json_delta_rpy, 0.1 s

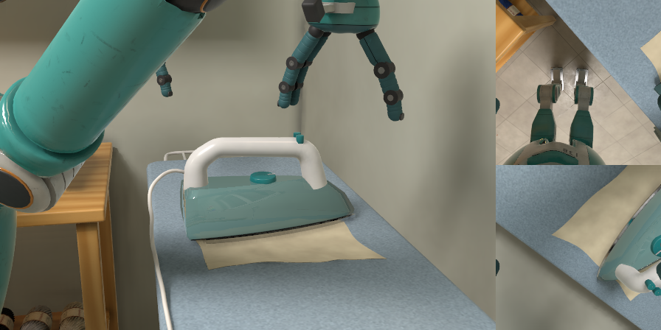R 363 -485 1103, 0 0 -100, 0 100 0, 126, tips 0 -75 146, 12 74 147, -12 74 147. L 436 -53 1074, 0 0 -100, 0 -100 0, 126, tips 0 75 145, 12 -74 147, -12 -74 147. Camera -306 -798 1245, 79 53 -30, 56 -83 0

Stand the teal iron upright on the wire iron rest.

{"right": {"thumb": {"thumb_x": 0.0, "thumb_y": 1.0, "thumb_z": 0.0}, "index": {"index_x": 0.0, "index_y": -1.0, "index_z": 0.0}, "middle": {"middle_x": 0.0, "middle_y": -1.0, "middle_z": 0.0}}, "left": {"position": {"x": -0.1, "y": 0.1, "z": 0.0}, "thumb": {"thumb_x": 0.0, "thumb_y": -1.0, "thumb_z": 0.0}, "index": {"index_x": 0.0, "index_y": 1.0, "index_z": 0.0}, "middle": {"middle_x": 0.0, "middle_y": 1.0, "middle_z": 0.0}}}
